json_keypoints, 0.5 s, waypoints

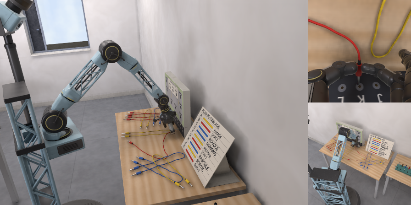R 786 -112 31, 26 1 -97, 35 93 10, 6, tips 0 -16 158, 30 95 176, 0 13 161, -30 96 176. Base. Camera -82 -1439 888, 45 81 -37, 86 -51 -7
{"arm": {"points": [754.8, -112.5, 147.3, 781.7, -123.4, 30.1, 790.7, -99.6, 32.8], "thumb": [0.0, -16.2, 158.4], "index": [30.3, 94.6, 176.1], "middle": [0.0, 12.7, 160.5], "ring": [-30.3, 95.6, 176.3]}, "base": [0.0, 0.0, 0.000]}

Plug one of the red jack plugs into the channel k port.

{"arm": {"points": [767.8, -113.3, 145.2, 795.7, -121.4, 28.3, 802.6, -102.7, 30.4], "thumb": [0.0, -3.2, 150.2], "index": [30.3, 95.2, 176.6], "middle": [0.0, -8.2, 147.5], "ring": [-30.3, 95.2, 176.5]}, "base": [-0.1, 0.0, 0.000]}
